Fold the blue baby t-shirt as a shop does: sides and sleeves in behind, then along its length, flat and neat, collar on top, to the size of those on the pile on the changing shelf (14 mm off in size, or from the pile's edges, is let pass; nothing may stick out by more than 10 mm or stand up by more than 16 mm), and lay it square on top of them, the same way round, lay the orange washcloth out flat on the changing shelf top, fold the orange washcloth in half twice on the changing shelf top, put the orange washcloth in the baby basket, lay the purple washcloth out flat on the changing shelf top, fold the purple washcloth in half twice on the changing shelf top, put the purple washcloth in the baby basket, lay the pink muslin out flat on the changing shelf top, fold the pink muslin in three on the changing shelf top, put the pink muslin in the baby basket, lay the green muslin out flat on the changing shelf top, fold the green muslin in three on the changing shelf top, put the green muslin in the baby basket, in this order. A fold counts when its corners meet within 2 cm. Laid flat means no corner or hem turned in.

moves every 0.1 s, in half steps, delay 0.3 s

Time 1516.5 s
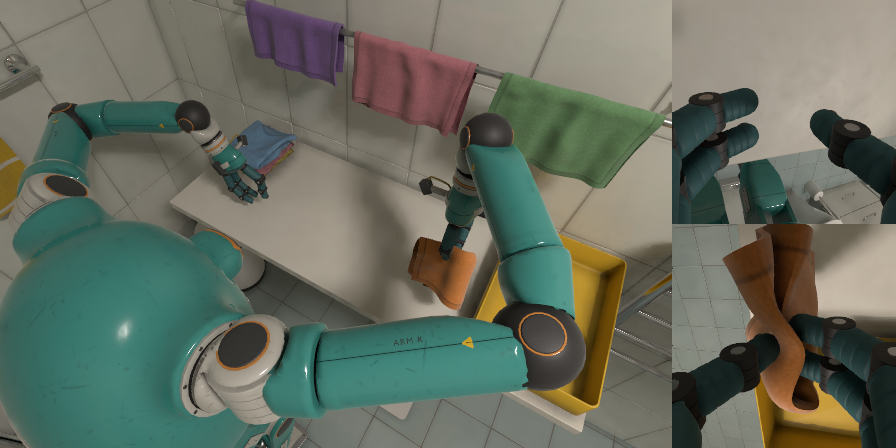C552 R554651348495598479552521583004t500489644i512511646m488510646e554603288 L448679412546587480580450466030t500524645i512477647m488477647e346636430

hold
hold
hold
R500500500
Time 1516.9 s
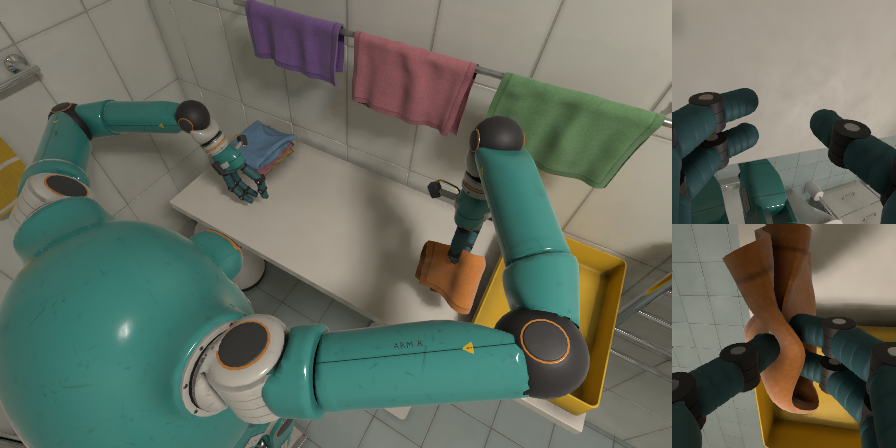C552 R556651347495598479552521583004t500489644i512511646m488510646e554603286 L447679412546587481580450466030t500524645i512477647m488477647e346637430

hold
hold
B500497500
B500493500
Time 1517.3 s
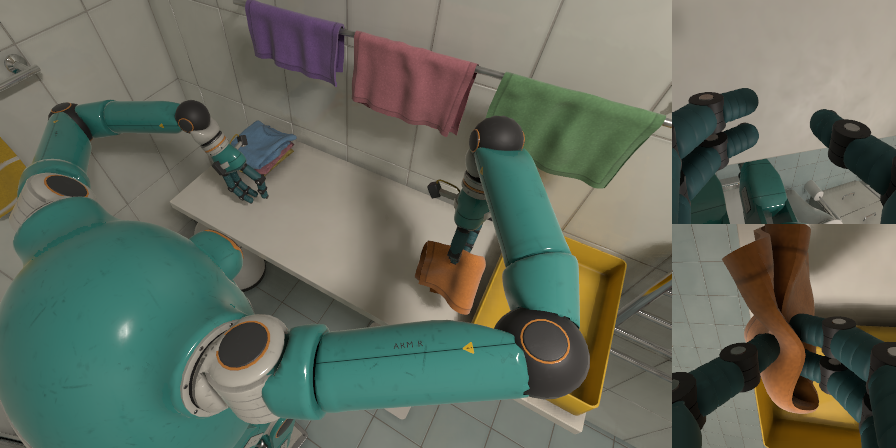C552 R556651347495598479552521583004t500489644i512511646m488510646e554603286 L448679412546587481580450466030t500524645i512477647m488477647e346637430

B501487500
B501482500
B501478500
B501474500
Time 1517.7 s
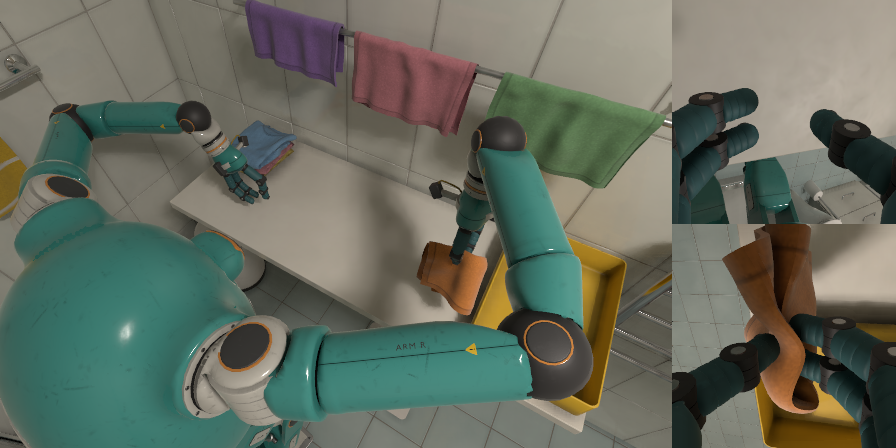C552 R558651346495598479552521583004t500489644i512511646m488510646e556603285 L450679410546587480579450466030t500524645i512477647m488477647e349637428

B501470500
B501467500
B502465500
B502464500
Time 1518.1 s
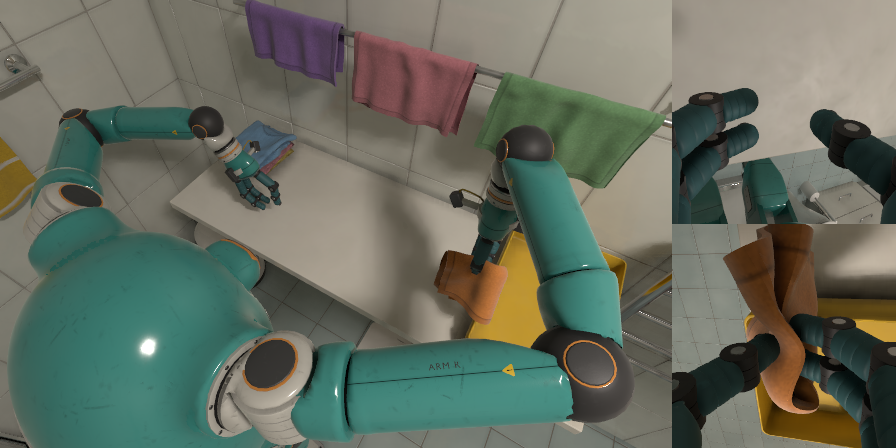C552 R566651341495598479552521583004t500489644i512511646m488510646e562603281 L457679405546587480580450466030t500524645i512477647m488477647e355637424

B502464500
B501463500
B501464500
B502465500
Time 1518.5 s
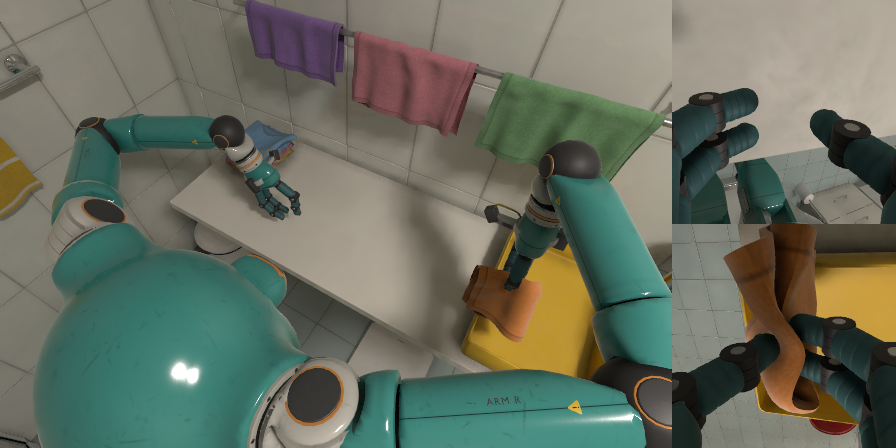C552 R581651331495598479552521583004t500489644i512511646m488510646e578603271 L472679396546587481580450466030t500524646i512477647m488477647e371637414

B502468499
B501471500
B501474500
B501478500
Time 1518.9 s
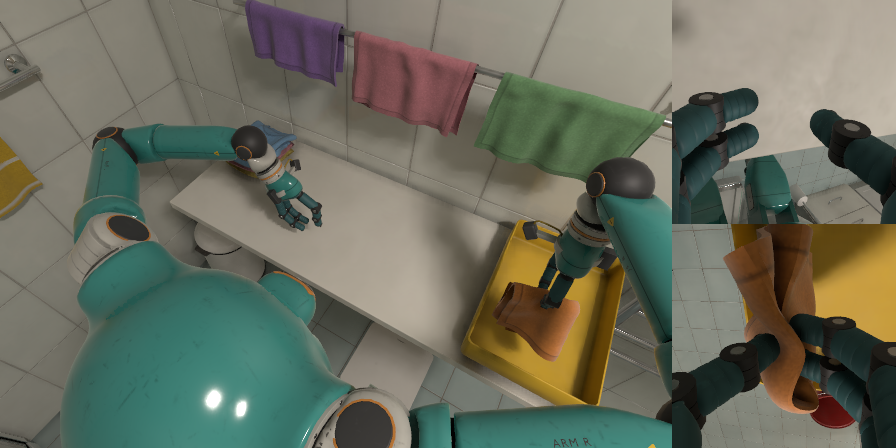C552 R593651323495598479552521583004t500489644i512511646m488510646e591603262 L485679388546587481580450465030t500524645i512477647m488477647e383637406

B501483500
B501488500
B500493500
hold
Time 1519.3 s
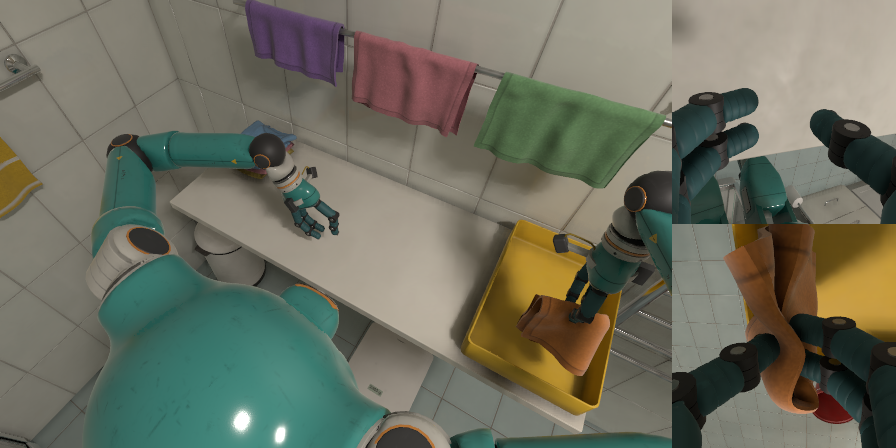C552 R602651318495598479552521583004t500489644i512511646m488510646e599603257 L493679382546587481580450465030t500524646i512477647m488477647e392637400

hold
hold
hold
hold
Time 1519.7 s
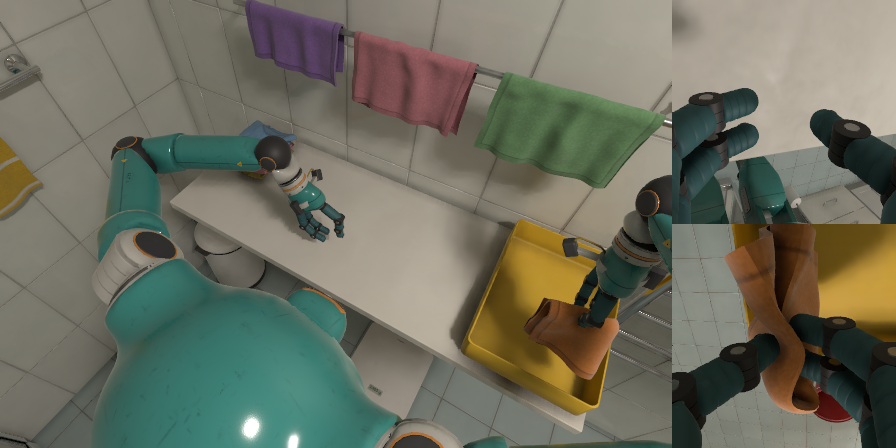C552 R603651317495598479552521583004t500489644i512511646m488510646e600603256 L494679381546587481580450466030t500524646i512477647m488477647e393637399

hold
hold
hold
hold
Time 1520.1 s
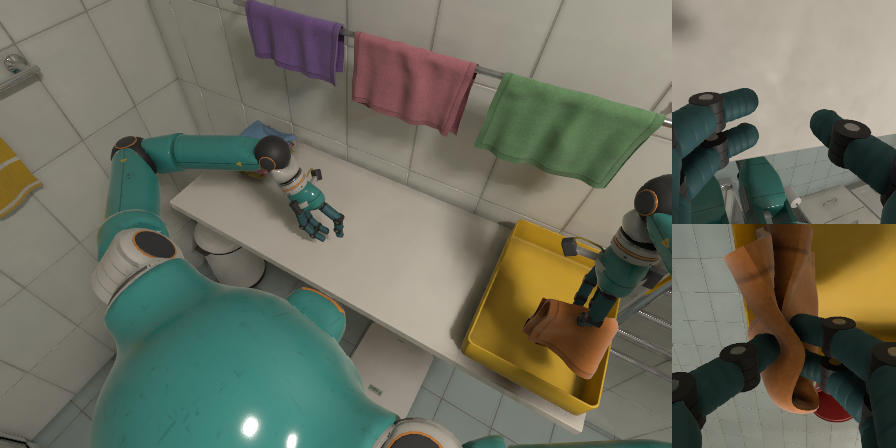C552 R603651317495598479552521583004t500489644i512511646m488510646e600603256 L494679381546587481580450466030t500524645i512477647m488477647e393637399

hold
hold
hold
hold
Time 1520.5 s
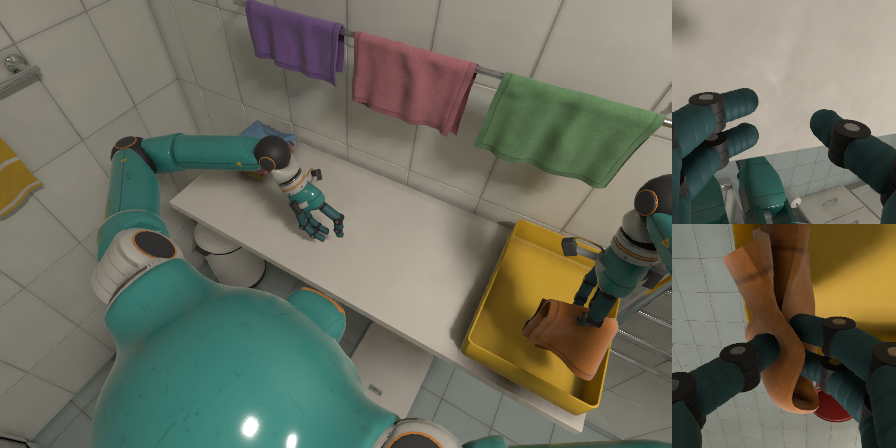C552 R603651317495598479552521583004t500489644i512511646m488510646e600603256 L494679381546587481580450466030t500524646i512477647m488477647e393637399

hold
hold
hold
hold
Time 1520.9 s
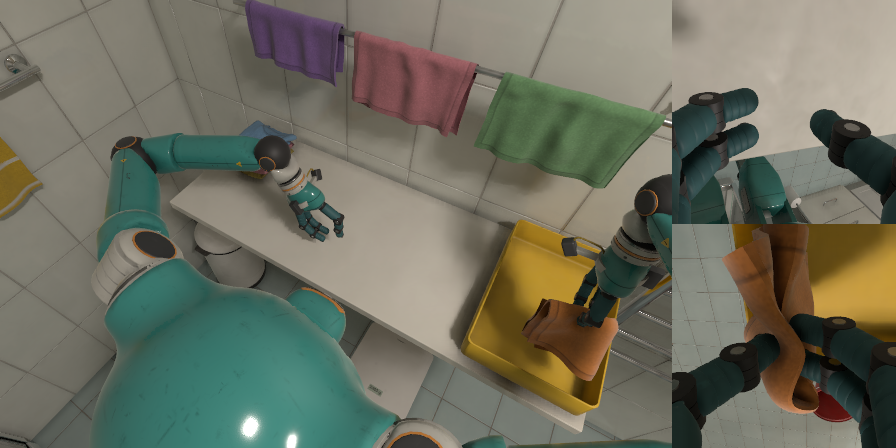C552 R603651317495598479552521583004t500489644i512511646m488510646e600603256 L494679381546587481580450466030t500524646i512477647m488477647e393637399

hold
hold
hold
hold
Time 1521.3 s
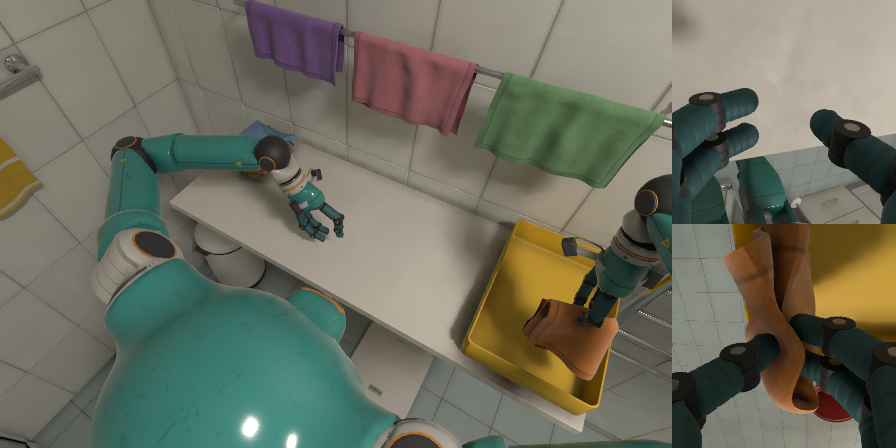C552 R603651317495598479552521583004t500489644i512511646m488510646e600603256 L494679381546587481580450466030t500524646i512477647m488477647e393637399

hold
hold
hold
hold
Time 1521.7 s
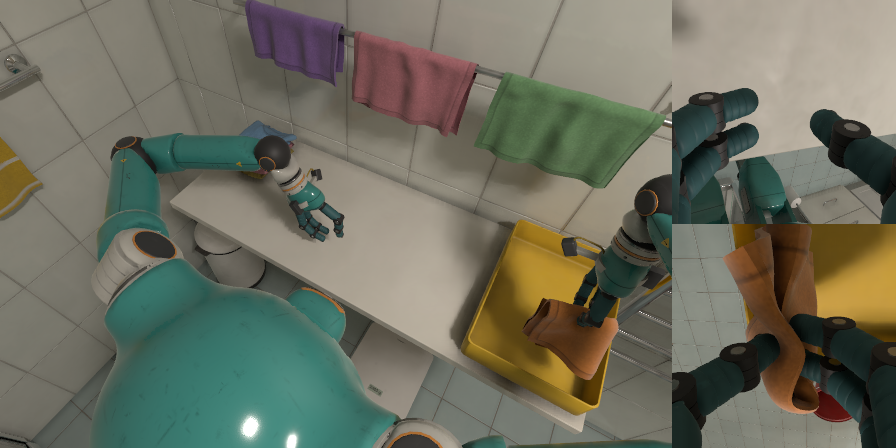C552 R603651317495598479552521583004t500489644i512511646m488510646e600603256 L494679381546587481580450466030t500524645i512477647m488477647e393637399

hold
hold
R510514497499500498500
R522530495498500497500
R525538496499500496500
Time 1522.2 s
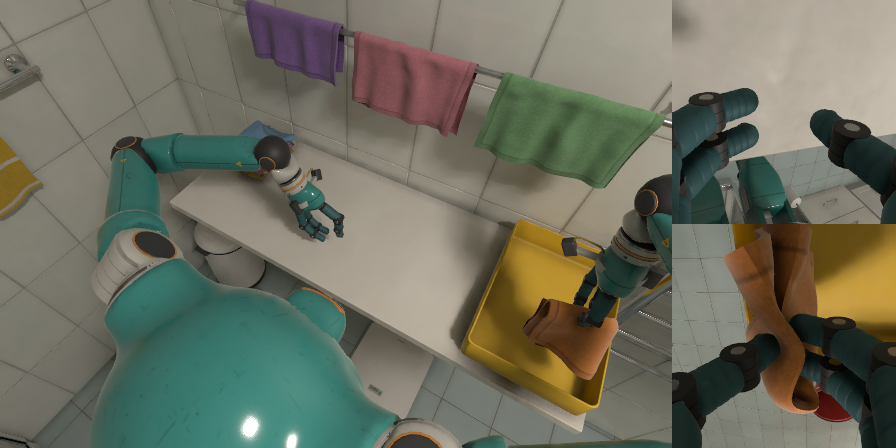C552 R603651317495598479552521583004t500489644i512511646m488510646e600603256 L494679381546587481580450466030t500524646i512477647m488477647e393637399

R519540498499498496500
R512544498
R506546501498500501500
R504548502
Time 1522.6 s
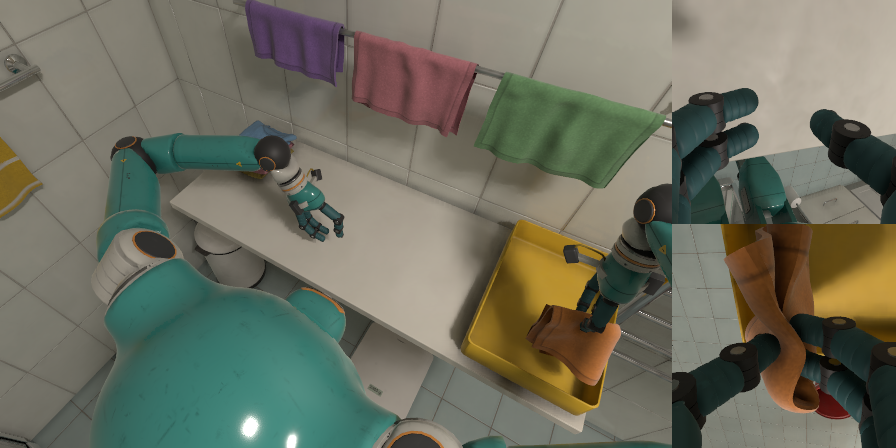C552 R606656316497597478552521583004t500489644i512511646m488510646e601605256 L494679381546587481580450466030t500524645i512477647m488477647e393637399

R504548505498500501500
R505546509496500501500
R506544511494500502500
R507542512495500504500
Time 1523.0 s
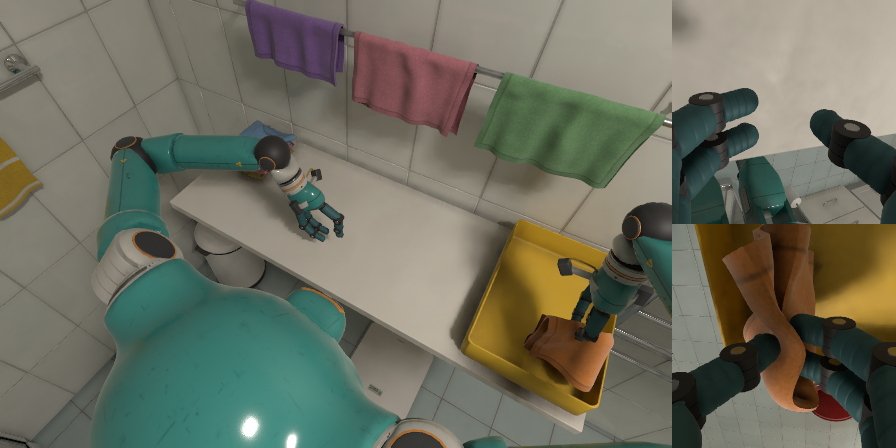C552 R608666316497597476552522583004t500489644i512511646m488510646e602609256 L494679381546587481580450466030t500524646i512477647m488477647e393637399

R508542514495500504500
R511542517494500502500
R511540517494500502500
R509538518495500504500
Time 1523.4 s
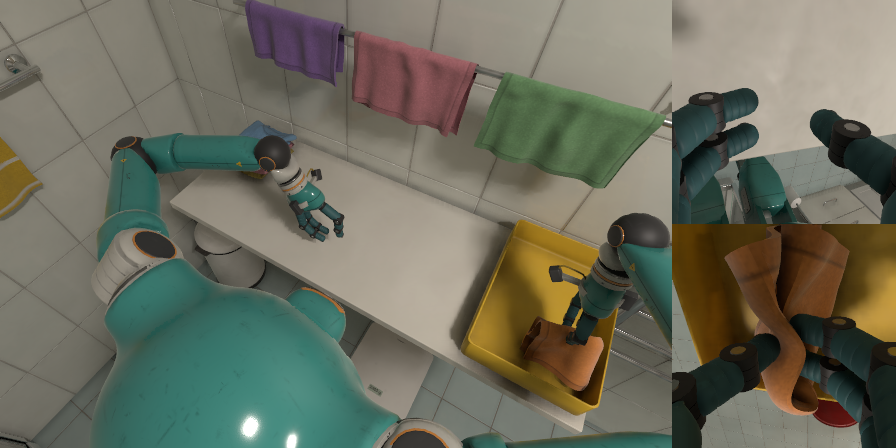C552 R609676318495596473551526582004t500489644i512511646m488510646e602613261 L494679381546587481580450466030t500524645i512477647m488477647e393637399

R509534518495500504500
R510532515494500502500
R507530512496500501500
R506528511497500502500
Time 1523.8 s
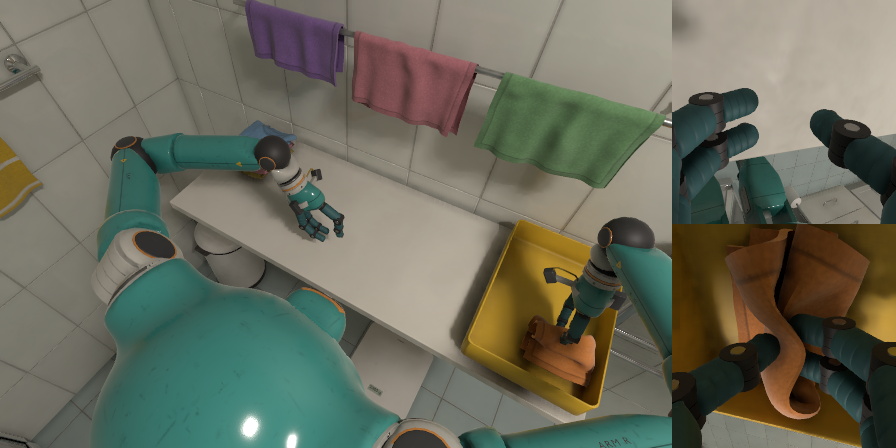C552 R612685322492595468550531581004t500489644i512511646m488510646e602620270 L494679381546587481580450466030t500524646i512477647m488477647e393637399

R506524511497500502500
R504516505
Re499496506
hold
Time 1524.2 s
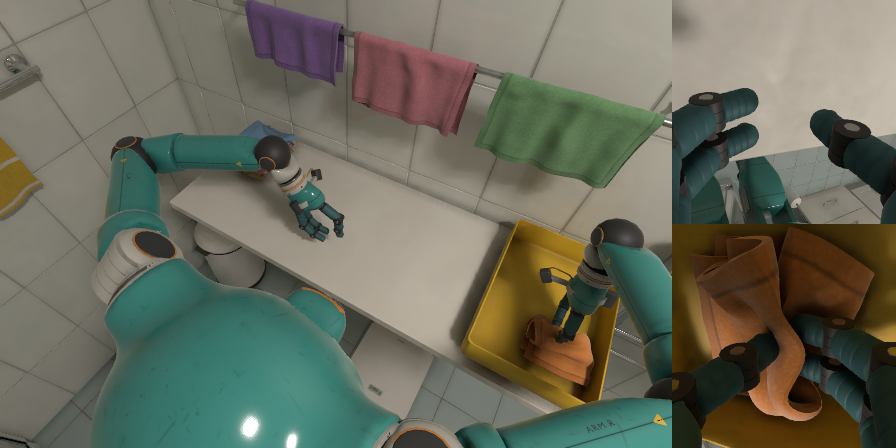C552 R613691325490593465550535579004t500489644i512511646m488510646e601624275 L494679381546587481580450466030t500524645i512477647m488477647e393637399

R500500500
hold
R502500503
R505500509500500497500
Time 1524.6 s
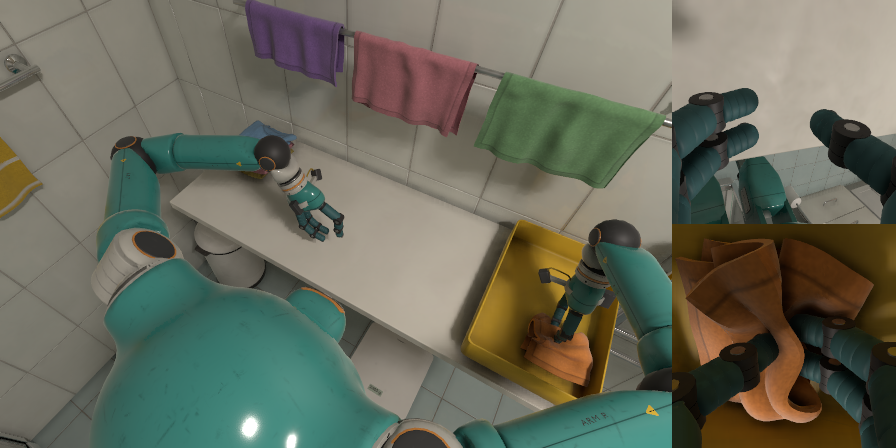C552 R614692325490593465550536579004t500489644i512511646m488510646e601623276 L494679381546587481580450466030t500524646i512477647m488477647e393636399

R508500514502498496500
R508500517
R508500517502500496500
R507500515502500496500
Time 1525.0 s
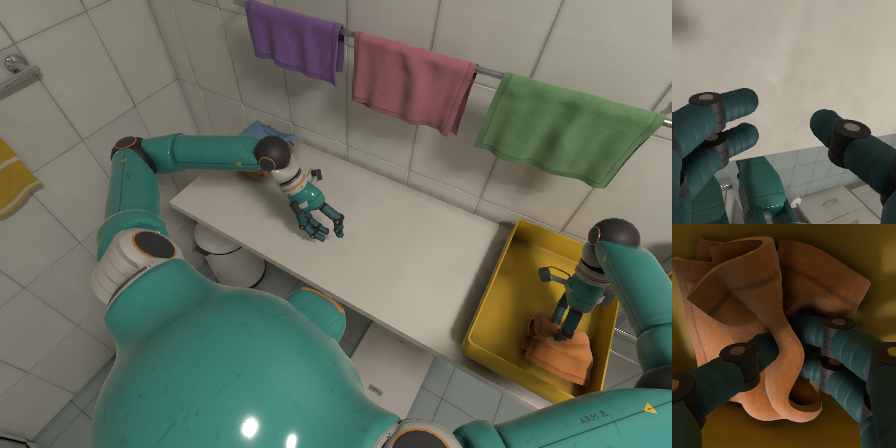C552 R615692327492593465550535580004t500489644i512511646m488510646e600623277 L494679381546587480580450466030t500524646i512477647m488477647e393637399

R507500515502500496500
R508502517502498496500
R507502512
R503500508502500499500
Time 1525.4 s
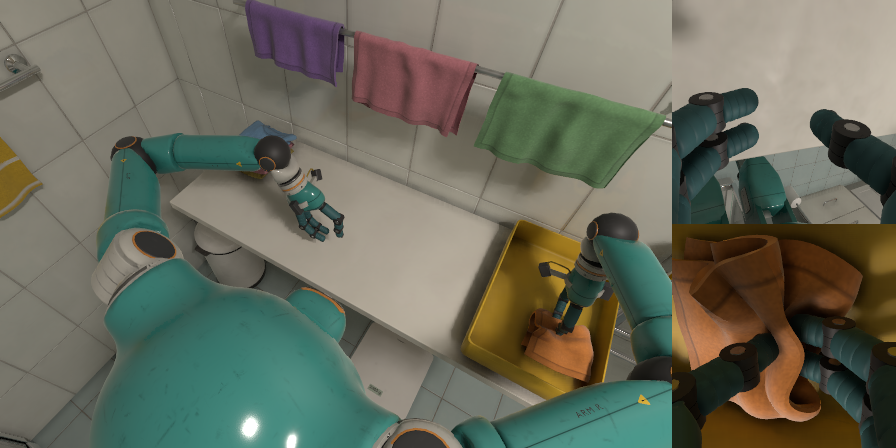C552 R616692330493594466550533580004t500489644i512511646m488510646e600623279 L494679381546587481580450466030t500524645i512477647m488477647e393637399

R501500502
hold
hold
R502500503t500511495m500491496
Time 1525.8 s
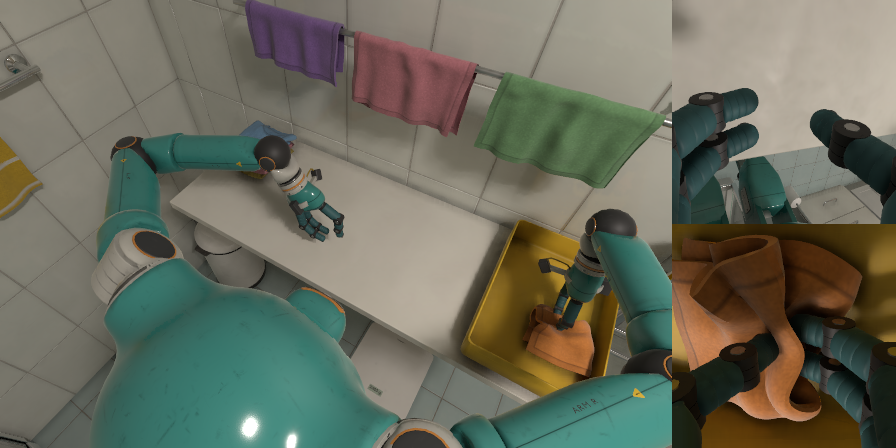C552 R617692332495594467550531581004t500489644i512511646m488510646e599624281 L494679381546587481580450466030t500524646i512477647m488477647e393637399

R505500506t500505498i500496498m500497498
R503498508t500497500i500503500m500503500
R503498508t500493501i500506500m500506500
R505496506t500488501i500510500m500510500
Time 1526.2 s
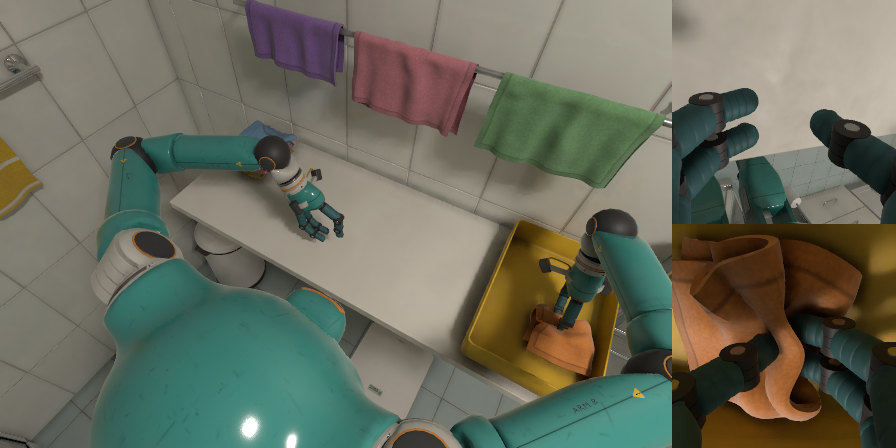C552 R618692332495594467550531581004t500489644i512511646m488510646e599624282 L494679381546587481580450466030t500524646i512477647m488477647e393637399

R504496505t500491501i500506500m500507500
R502494506t500490501i500509501m500509501
R502492506t500495500i500506500
R499480506505500496500
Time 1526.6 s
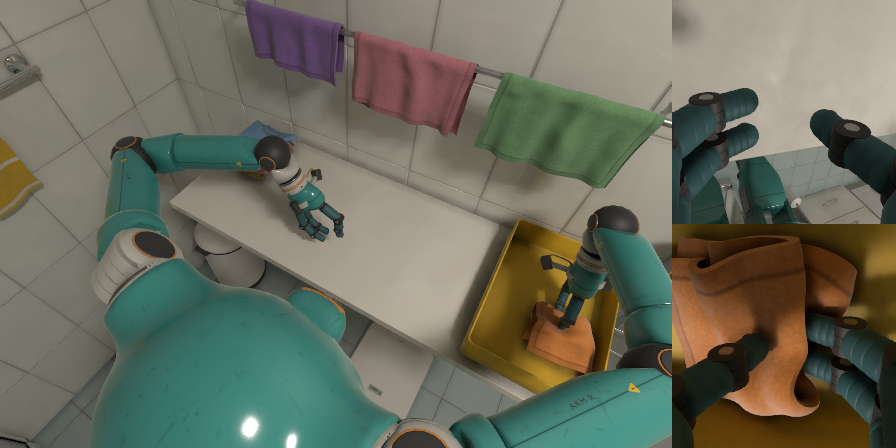C552 R619692334495594467550531581024t500479645i512519646m488519646e598624284 L494679381546587481580450466030t500524645i512477647m488477647e393637399

R498466504509500493500m500502500
R497452502512500493500
R495446504512500493500t500501500m500498499
R488448504513500494500i500499500m500499500
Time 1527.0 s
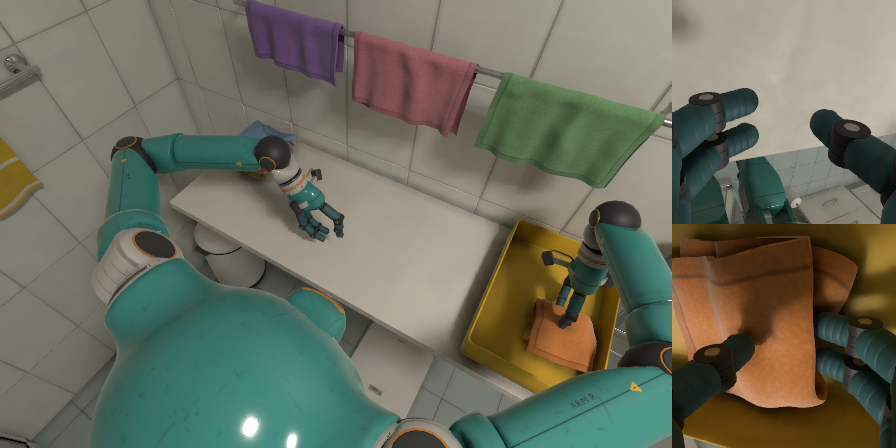C552 R619689335497595469551528581034t500474645i512525646m488525647e598623284 L494679381546587480580450466030t500524645i512477647m488477647e393637399

R477454503512500496500t500499500i500501500
R463456504513500497500t500503500i500498500m500498500
R449456507513502497500t500501500m500499500
R439460507513502497500t500503499m500497499
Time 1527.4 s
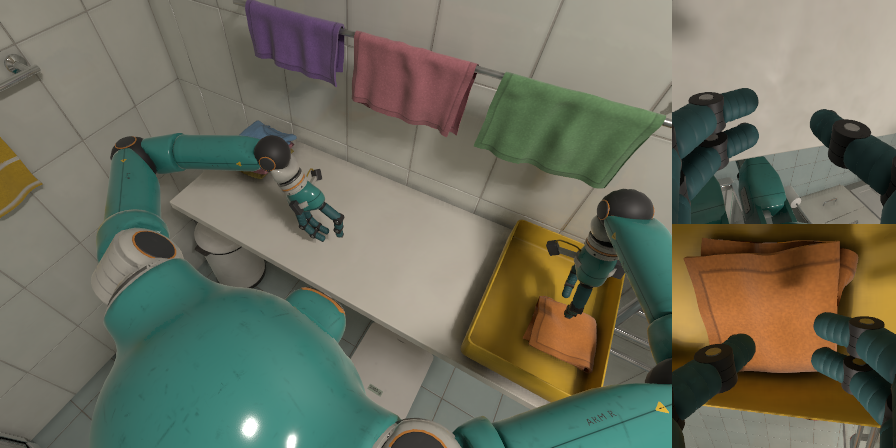C552 R616677336502598479552516584033t500474645i512525646m488524647e600615275 L494679381546587480580450466030t500524646i512477647m488477647e393637399

R435464508513500497500t500500501m500499500
R433466512513500497500m500501500
R434468514513500497500t500499500m500501500
R437474514513500497500
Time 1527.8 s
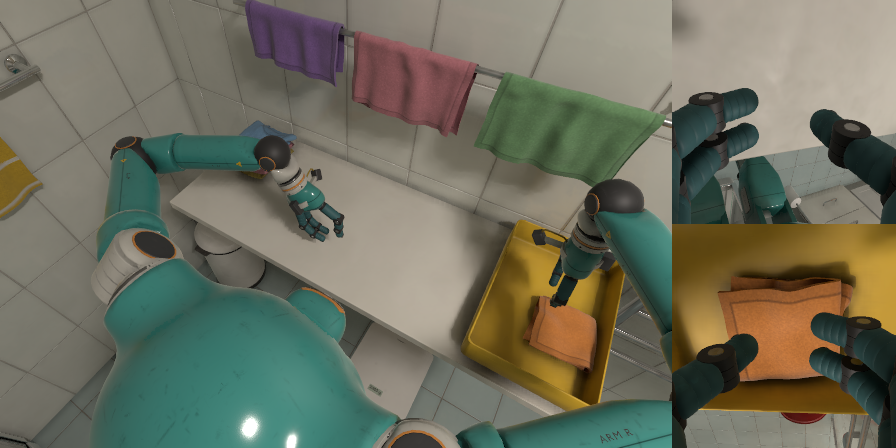C552 R606669338505599488553508585029t500476645i512523646m488522646e601612271 L494679381546587480580450466030t500524646i512477647m488477647e393637399

R440476517512500498500e497484502
R438478521513500500500e496484508
R436480523513500500500
R435482524513500500500
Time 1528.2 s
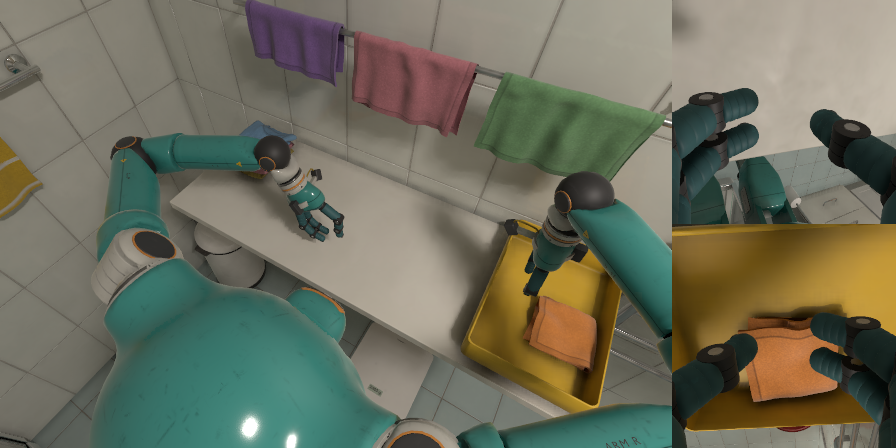C552 R590662342508600499553496585030t500476645i512523646m488523646e600608270 L494679381546587481580450466030t500524645i512477647m488477647e393637399

R433482525513500500500
R430486528513500500500
R433490528513498500500
R460494517
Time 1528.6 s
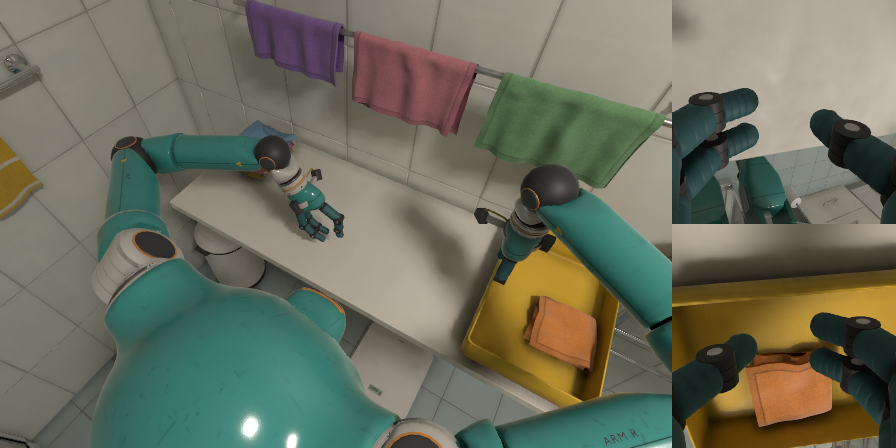C552 R578659347509599508553489584030t500475645i512523646m488523646e600606272 L494679381546587481580450466030t500524645i512477647m488477647e393637399

R487498506
hold
hold
R532506495494500502500
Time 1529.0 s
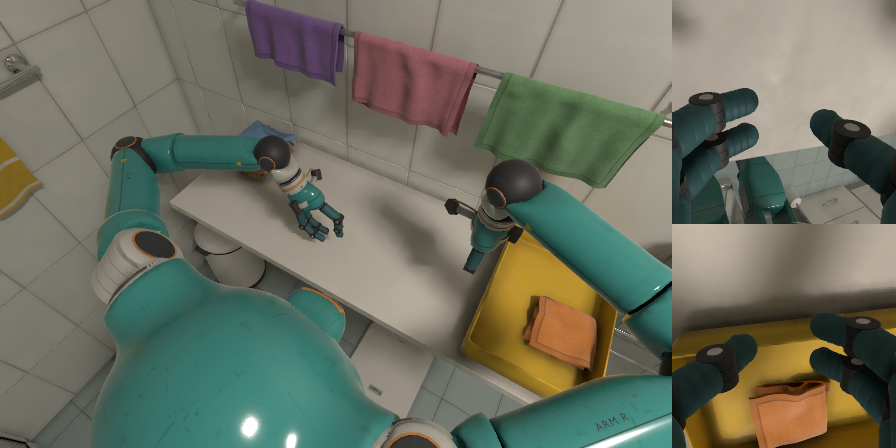C552 R567657351509598515552482584030t500475645i512523646m488523646e598606278 L494679381546587481580450466030t500524645i512477647m488477647e393637399

R562514491490502503500
R574520487487502503500
R573520485487502503500
R567522488487500503500
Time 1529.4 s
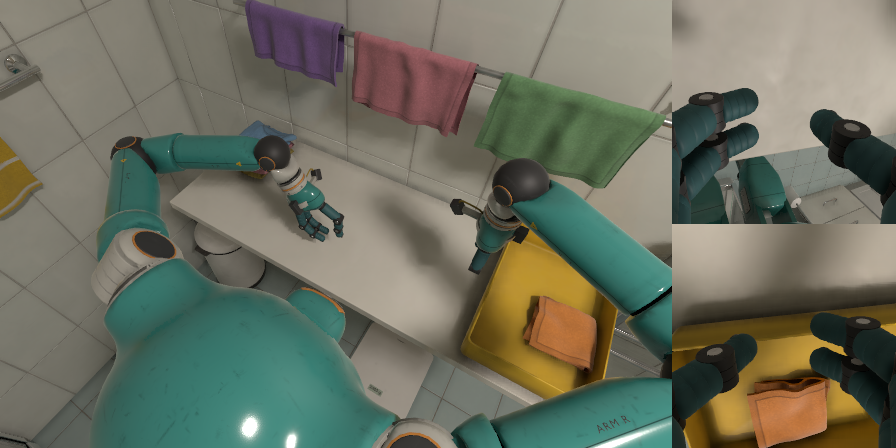C552 R574658350508599511553486584030t500475645i512523646m488523646e599607276 L494679381546587481580450466030t500524645i512477647m488477647e393637399

R564524490487500503500e502506496
R562526491487502503500e500504500
R561526493487502503500
R556528494487500503500
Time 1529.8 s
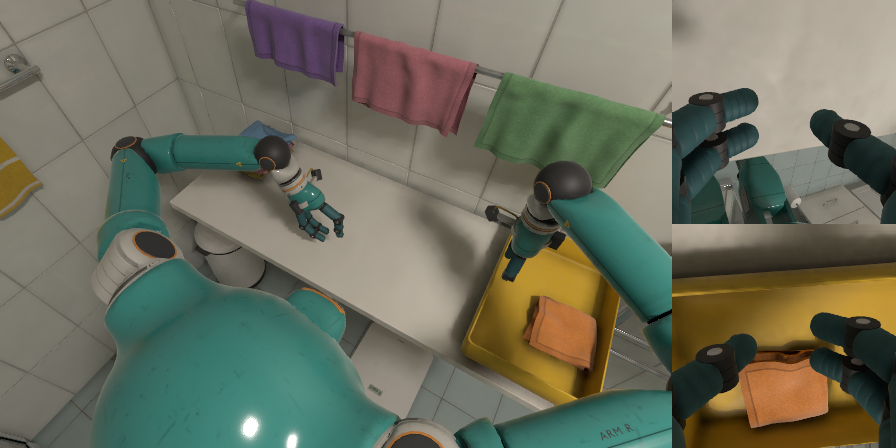C552 R587662347505600502553495585030t500475645i512523646m488523646e600609274 L494679381546587481580450466030t500524646i512477647m488477647e393637399

R555530495487500503500
R555532495487502503500t500503500i500498500m500498500
R556536496487502503500t500501500i500499500m500499500
R554540498485500504500t500502500i500498500m500498500
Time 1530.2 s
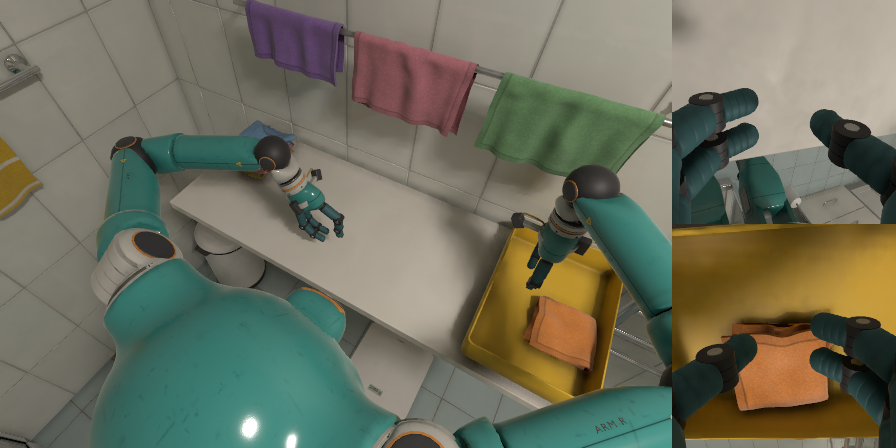C552 R601669345502600491554507584030t500475645i512523646m488523646e600612276 L494679381546587481580450466030t500524646i512477647m488477647e393637399

R552542497485500504500t500499500i500501500m500501500
R540540499485500504500t500503500i500498500m500498500
R527540499487502503500t500500501i500500501m500500501
R513538500
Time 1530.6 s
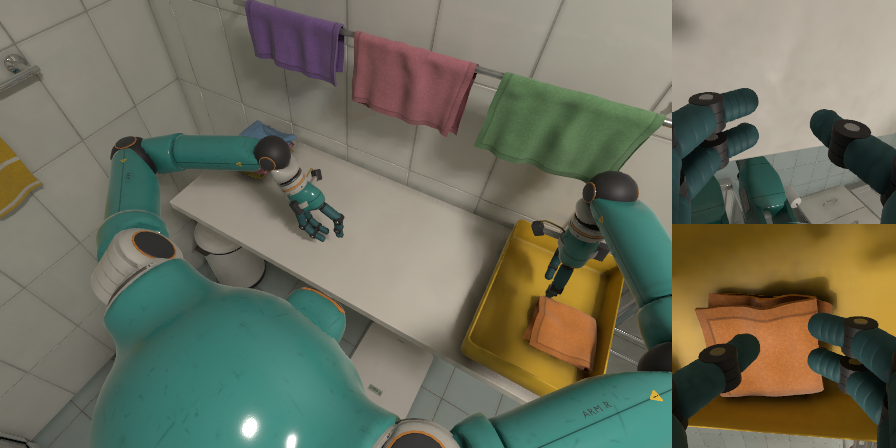C552 R611676344498598481554516582027t500477645i512522646m488521646e599615281 L494679381546587481580450466030t500524646i512477647m488477647e393636399

R504534499497500500500t500499500m500501500
R500532500
R500530500
R500524500
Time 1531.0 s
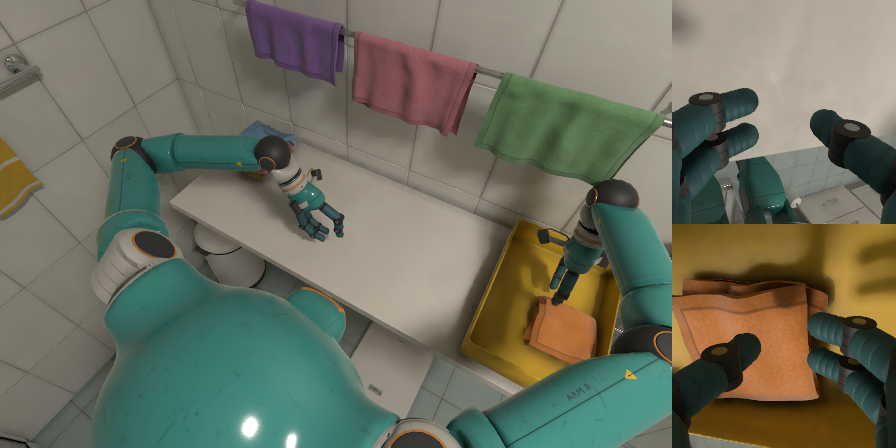C552 R616685344496596474555524580027t500477646i512522647m488522647e597621288 L494679381546587481580450466030t500524646i512477647m488477647e393636399

R500516500i500498499
R500508503t500503499i500496499m500497499
R500504503t500503500m500497500
R501502502498500501500t500502500i500498500m500499500
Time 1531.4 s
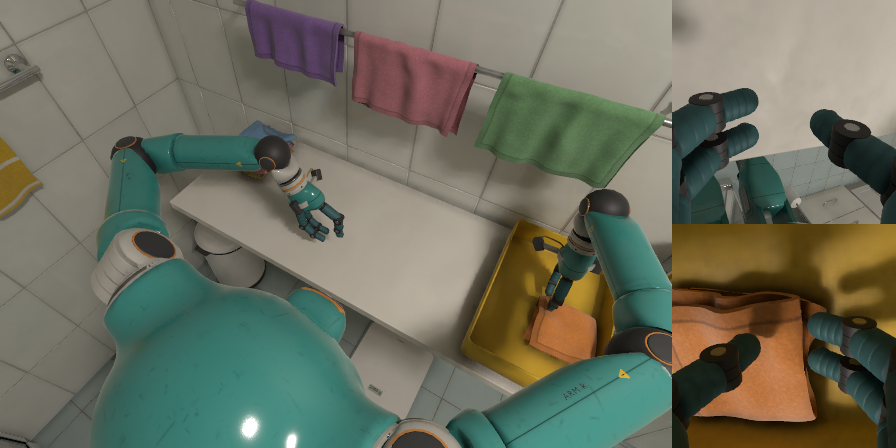C552 R616690344496596474554524580027t500477645i512522647m488522647e596623289 L494679381546587481580450466030t500524646i512477647m488477647e393636399

R501500502t500505499i500496499m500496499
R502500503498500501500t500499500i500501500m500500501
R502500503498500501500t500503500i500498500m500498500
Rt500501501i500498501m500498501
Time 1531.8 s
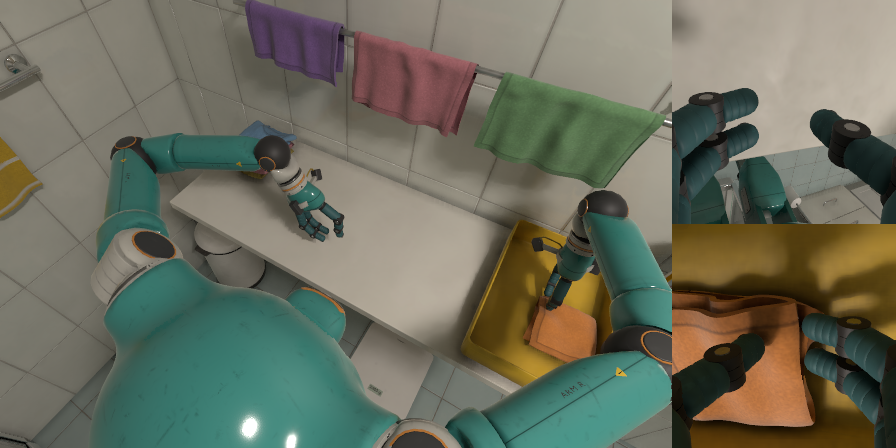C552 R616690344496596473554525580022t500480645i512518646m488520646e596624289 L494679381546587481580450466030t500524646i512477647m488477647e393636399

R501500502498500501500t500503501i500496501m500495500
R501500502t500504500i500496500m500495500
R500500503498500501500t500502499i500498499m500498499
Rt500506498i500495498m500495498
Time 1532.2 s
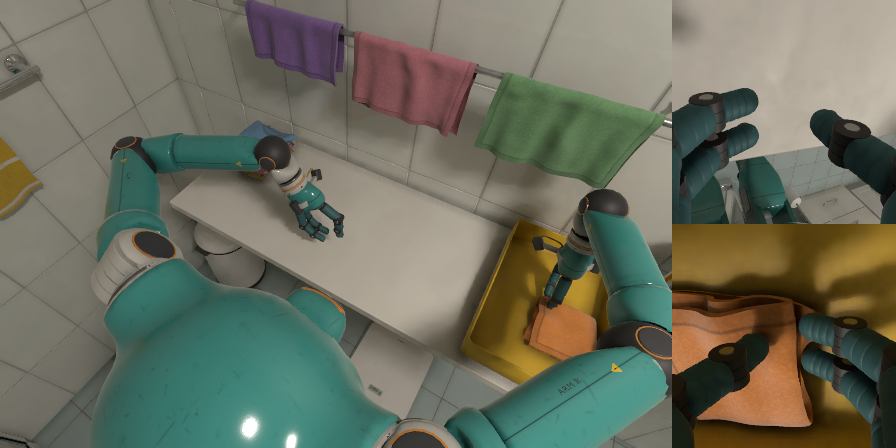C552 R616690344495596472554526580017t500483645i512516647m488517647e595624291 L494679381546587481580450466030t500524645i512477647m488477647e393636399

Rt500509496i500492497m500493497
Rt500510497m500493498
Rt500506498
Rt500503499i500497499m500497499
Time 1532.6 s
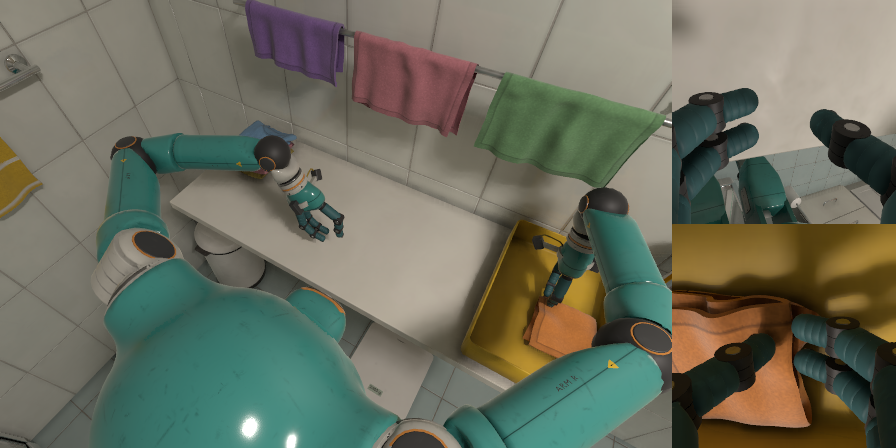C552 R616690345494596471554527580004t500489643i512510645m488511645e595625292 L494679381546587481580450466030t500524646i512477647m488477647e393636399

Rt500502500i500497500m500497500
hold
Rt500503500i500497500m500497500
Rt500503499i500497499m500497499
R503498500t500504499i500496499m500497499
R505494503m500497499
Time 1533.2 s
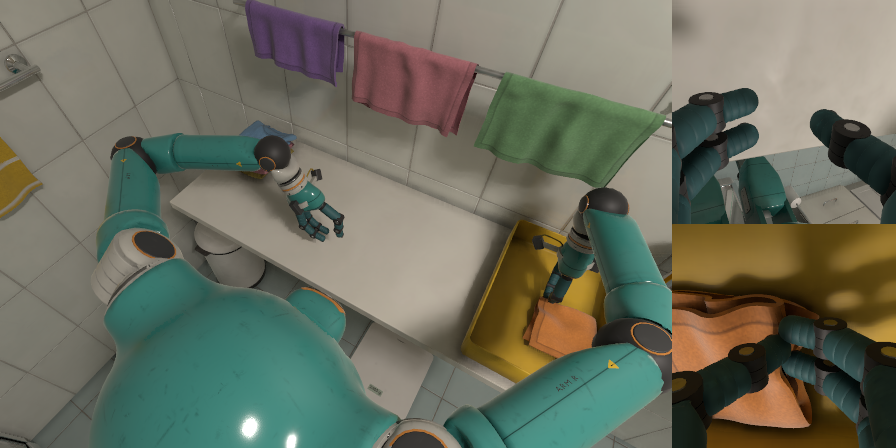C552 R616690345494596471554527580000t500496642i512505644m488505644e595625292 L494679381546587481580450466030t500524646i512477647m488477647e393636399

R508492507
R509492505t500504498i500496499m500496499
R508494504
R505498503t500505498i500495498
R503506500m500496499
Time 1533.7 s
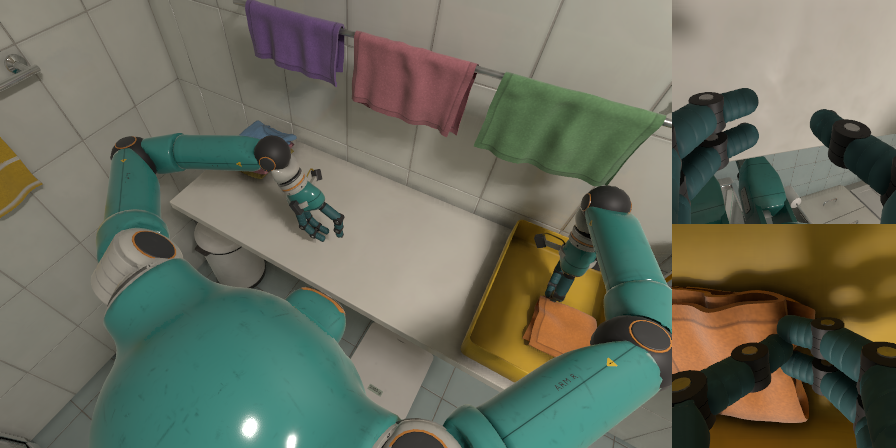C552 R617689345494596471554527580000t500496643i512504645m488505644e594624293 L494679381546587481580450466030t500524646i512477647m488477647e393636399

R502510499
R502510499
Rt500505498i500495498m500496498
hold
